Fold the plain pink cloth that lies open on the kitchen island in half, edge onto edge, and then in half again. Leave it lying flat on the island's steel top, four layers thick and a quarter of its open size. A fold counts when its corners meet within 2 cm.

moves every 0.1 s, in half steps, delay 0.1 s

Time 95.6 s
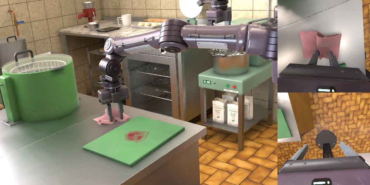C520 R573581594500600500568500574110e653493608 L464646572500600501592500540033e524558529

hold
L504514496498500500494
hold
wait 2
L503510494
L503506494
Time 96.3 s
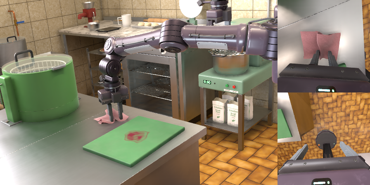C520 R573581594500600500568500574110e653493608 L464646572500600501592500540028e524558530

L501502494
L501498494
L502496496500500500500
hold
hold
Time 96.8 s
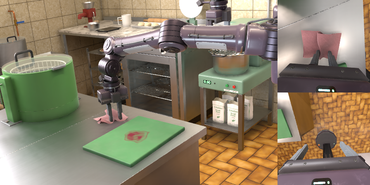C520 R572581594500600500568500574110e653493608 L464645572500600500592499540027e524558529

hold
hold
hold
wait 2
L506498497502500496500
L506498497503500490500
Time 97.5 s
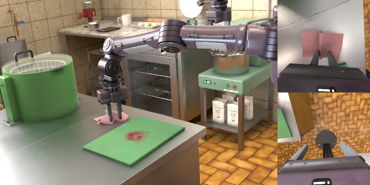C520 R572581594500600500568500574110e653493608 L464645571502600501592498540027e524559530

L506500497505500487500e519528548
L506498499505500489492
L504498500503500494500
L504498498
hold
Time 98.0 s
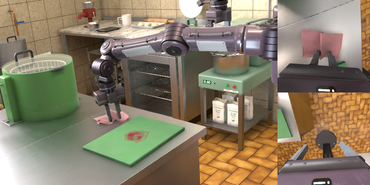C520 R572581595500600500568500574110e653493608 L463645572510599504591490540027e527563538

hold
hold
hold
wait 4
L508500497
hold
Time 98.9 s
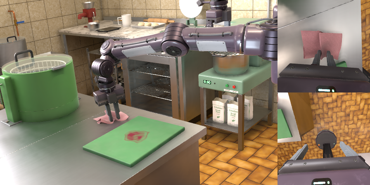C520 R572581594500600500568500574110e653493608 L463645571510599504591490540020e527563538

hold
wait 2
L508504495495500511500e489486473
L508506495492500519500e482472448
L508506497494500515500
L506508497
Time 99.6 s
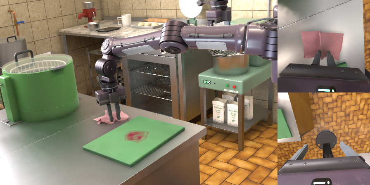C520 R572581594500600500568500574110e653493608 L463645571501600501592499540020e524558530

hold
L506508499
hold
L506510497500502500492
hold
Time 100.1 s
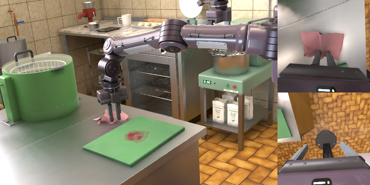C520 R572581594500600500568500574110e653493608 L463645571500600500592500540020e524558530

hold
hold
hold
L504510498
hold
L504510498498500500496
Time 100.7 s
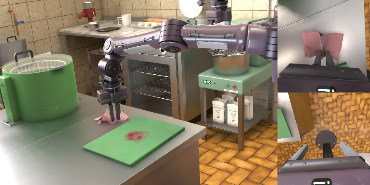C520 R573581594500600500568500574110e653493608 L464645571500600500592500539014e524558530

L504510498498500500509
hold
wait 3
L504510498500500500500
hold
L504498500
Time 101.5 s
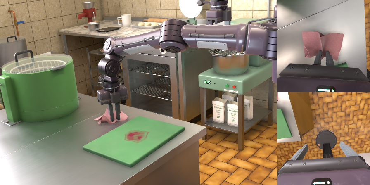C520 R573581594500600500568500574110e653493608 L463645571500600500592500540014e524558530

hold
hold
hold
hold
hold
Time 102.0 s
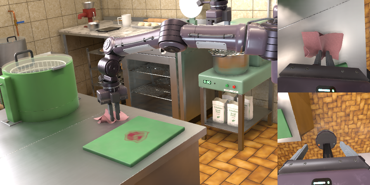C520 R572581594500600500568500574110e653493608 L463645571500600500592500540013e524558530

hold
L504506500
L504510500502500500509
L504510500
hold
hold
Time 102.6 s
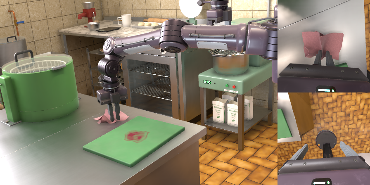C520 R573581594500600500568500574110e653493608 L463645571500600501592500540015e524559530

hold
L506510499
L506510499498500500510
hold
L506510499500500500511
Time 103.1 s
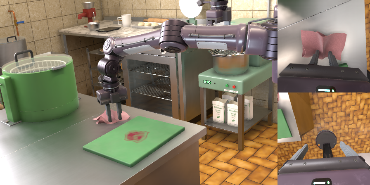C520 R572581594500600500568500574110e653493608 L463646571500600500592500540031e524559531

hold
L506510497498500500511
hold
L506510497500500500507
hold
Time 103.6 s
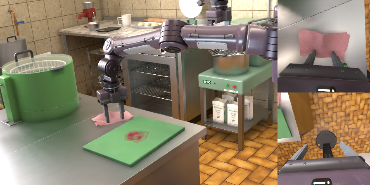C520 R572581594500600500568500574110e653493608 L463646572500600501592500540057e524559530

L504508498
L504494498
L506476497498502500540
L506460497500500500540
L509454493500500500538
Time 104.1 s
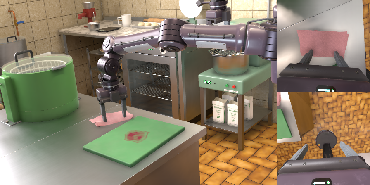C520 R572581595500600500568500574110e653493608 L463642571500600500592500540086e524556529

L513456489
L513460487
L510468485
L509474489
L507486493
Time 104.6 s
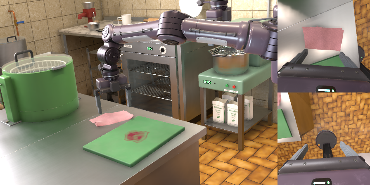C520 R572581594500600500568500574110e653493608 L465632568500600500592500539110e523550523

L506494497
hold
L504498500
hold
L504502500500500500473
L501516506500498500500
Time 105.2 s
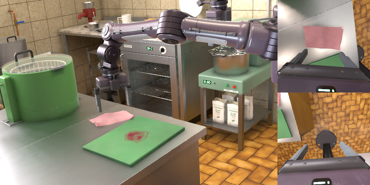C520 R572581594500600500568500574110e653493608 L465632568500600500592500539110e523550523

L495532513
L494542515500496502500
L495542513
L499534506
L504526502
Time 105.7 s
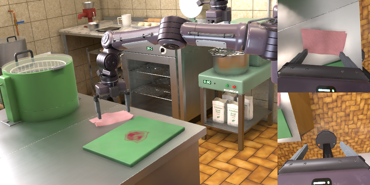C520 R572581595500600500568500574110e653493608 L463641571500600500591500542110e524557530

L506520497
L506516497
L504512500
L504512500
hold
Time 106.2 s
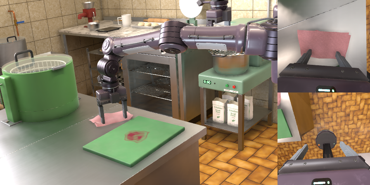C520 R573581594500600500568500574110e653493608 L462645571499600501591500542083e524560531

hold
L504512500498500500493
hold
hold
L506512497500500500504
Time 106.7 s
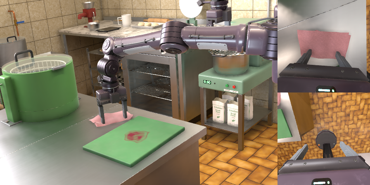C520 R573581594500600500568500574110e653493608 L462645571500600500591500542083e525560532

hold
L504512498
L504512498498500500494
hold
L506514497500500500493
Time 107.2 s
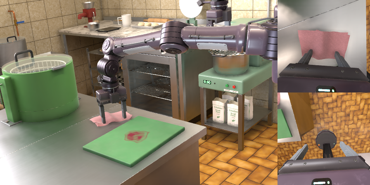C520 R573581594500600500568500574110e653493608 L462645571499600501591500542077e525560532

L506514497500500500504
hold
hold
L506512497498500500494
hold
hold
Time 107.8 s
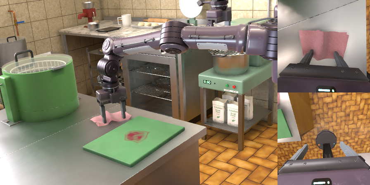C520 R572581594500600500568500574110e653493608 L462645571499600501591500542071e524560531

hold
hold
hold
L504514498498502500494
hold
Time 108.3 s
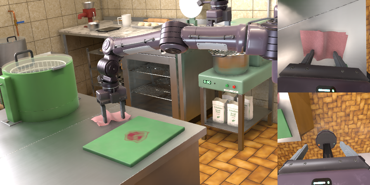C520 R573581594500600500568500574110e653493608 L462646572499600501591500542059e524560531

hold
hold
L506514497498500500494
hold
L506514497500500500493
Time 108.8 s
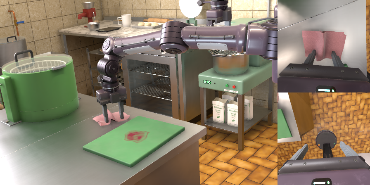C520 R573581594500600500568500574110e653493608 L462646572499600501591500542053e525560532

hold
L504514496498500500495
hold
hold
hold
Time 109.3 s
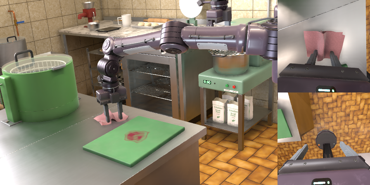C520 R573581594500600500568500574110e653493608 L462646572499600501591500542043e524560531

L506514497498500500493
hold
L506514497500500498494
hold
L506514495498502500500
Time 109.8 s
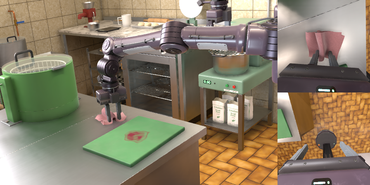C520 R573581594500600500568500574110e653493608 L462646572500600501591500542031e525560532

hold
hold
L506514495500500498494
hold
L506512497498500500495
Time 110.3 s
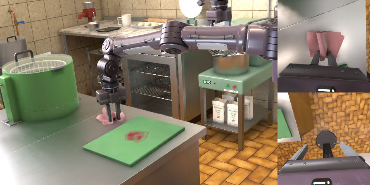C520 R573581594500600500568500574110e653493608 L462646572500600501591500542025e524560531

hold
hold
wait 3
L506512497500500500496
hold
L506512497498500498496
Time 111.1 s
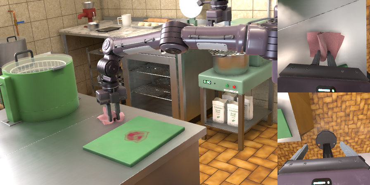C520 R573581594500600500568500574110e653493608 L462645572499600501591500542021e524560531

hold
hold
hold
hold
hold
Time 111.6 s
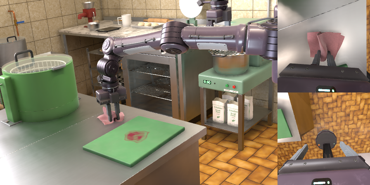C520 R573581594500600500568500574110e653493608 L462646572500600500591500542018e525560532

L506512497500500500496
L506512497500500500496
hold
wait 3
L506502497
L508492497500502498494
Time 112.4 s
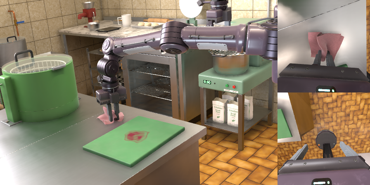C520 R573581594500600500568500574110e653493608 L462645572499600501591500542015e525560532

L506490497
L506488497500500500494
L508490497500500502504
hold
L506498499500500500500
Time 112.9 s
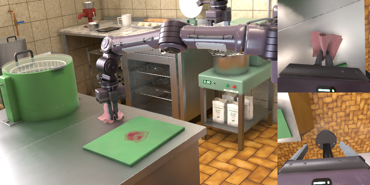C520 R572581594500600500568500574110e653493608 L462644571500600501591500542009e524558530

hold
hold
hold
hold
hold
